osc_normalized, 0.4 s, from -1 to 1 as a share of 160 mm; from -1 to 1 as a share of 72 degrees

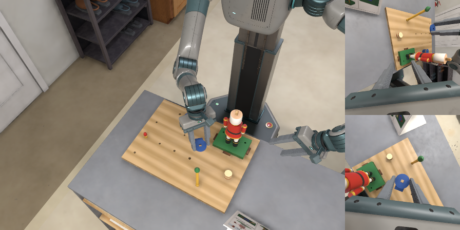R 663 52 1033, 14 16 -98, 80 -60 1, 49. L 539 323 1044, 0 -64 -77, 1 -77 64, 61. Base. Camera 1194 330 2101, -46 -34 -82, -51 86 -7

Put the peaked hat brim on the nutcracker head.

[-0.259, 0.180, 0.529, 0.000, -0.004, -0.244, 0.39, 0.002, -0.001, -0.001, 0.000, 0.000, 0.000, 0.05, 0.000, 0.000, 0.000]
